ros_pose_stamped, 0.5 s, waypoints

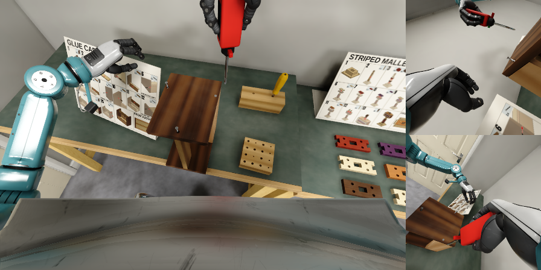R 435 -45 1273, -1 0 -100, 45 89 -1, 31, tips -10 24 119, 18 65 124, 6 74 126. L 534 197 1120, 63 -42 -65, -32 62 -72, 21, tips 15 -29 124, 21 -64 126, 4 -65 125. Base. Head 0 62. Camera 95 0 1478, 47 0 -88, 0 -100 0
right_pose: {position: {x: 0.4350, y: -0.0450, z: 1.2731}, orientation: {x: -0.230, y: -0.973, z: 0.003, w: 0.002}}
right_gripper: {position: 0.0309}
right_thumb: {thumb_x: -0.0101, thumb_y: 0.0236, thumb_z: 0.1194}
right_index: {index_x: 0.0182, index_y: 0.0649, index_z: 0.1237}
right_middle: {middle_x: 0.0056, middle_y: 0.0741, middle_z: 0.1258}
left_pose: {position: {x: 0.5337, y: 0.1968, z: 1.1203}, orientation: {x: -0.286, y: 0.862, z: -0.330, w: 0.257}}
left_gripper: {position: 0.0207}
left_thumb: {thumb_x: 0.0152, thumb_y: -0.0290, thumb_z: 0.1243}
left_index: {index_x: 0.0210, index_y: -0.0645, index_z: 0.1255}
left_middle: {middle_x: 0.0044, middle_y: -0.0650, middle_z: 0.1252}
base: {forward: 0.0000, left: 0.0000, turn_left: 0.000}
head: {pan: 0.000, tilt: 1.084}

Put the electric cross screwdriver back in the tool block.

right_pose: {position: {x: 0.4629, y: -0.0929, z: 1.2692}, orientation: {x: -0.295, y: -0.955, z: 0.003, w: -0.005}}
right_gripper: {position: 0.0162}
right_thumb: {thumb_x: 0.0088, thumb_y: 0.0674, thumb_z: 0.1039}
right_index: {index_x: 0.0198, index_y: 0.0404, index_z: 0.1134}
right_middle: {middle_x: 0.0049, middle_y: 0.0555, middle_z: 0.1196}
left_pose: {position: {x: 0.5333, y: 0.1963, z: 1.1204}, orientation: {x: -0.286, y: 0.862, z: -0.330, w: 0.257}}
left_gripper: {position: 0.0212}
left_thumb: {thumb_x: 0.0148, thumb_y: -0.0283, thumb_z: 0.1247}
left_index: {index_x: 0.0210, index_y: -0.0644, index_z: 0.1256}
left_middle: {middle_x: 0.0045, middle_y: -0.0648, middle_z: 0.1252}
base: {forward: 0.0000, left: 0.0001, turn_left: 0.000}
